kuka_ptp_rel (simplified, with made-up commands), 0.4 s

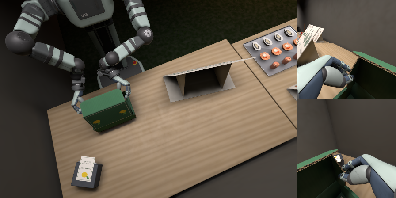R joints 108 17 35 110 65 65 97, 585 -204 948, 80 35 -49, 42 -90 5, 0, tips 15 34 105, 21 49 107, 4 46 105, -10 46 101. L joints 59 8 107 88 69 102 39, 584 3 950, 81 -33 -48, -40 -91 -6, 1, tips 14 -33 104, 19 -50 106, 3 -45 105, -11 -43 102. Torso joints 758. Base. Camera 942 61 1732, -36 7 -93, 35 93 -6

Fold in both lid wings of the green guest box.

R: PTP_REL {A1 -4.51, A2 0.82, A3 2.35, A4 -0.36, A5 6.77, A6 5.55, A7 5.12}
R: GRIP(0.0)
R: SET_thumb({thumb_x 0.6, thumb_y 0.8, thumb_z -0.5})
R: SET_index({index_x -0.6, index_y -1.4, index_z -0.9})
R: SET_middle({middle_x 0.3, middle_y 0.9, middle_z 0.5})
L: PTP_REL {A1 0.41, A2 0.52, A3 -4.55, A4 1.00, A5 -1.33, A6 1.14, A7 3.54}
L: GRIP(0.0)
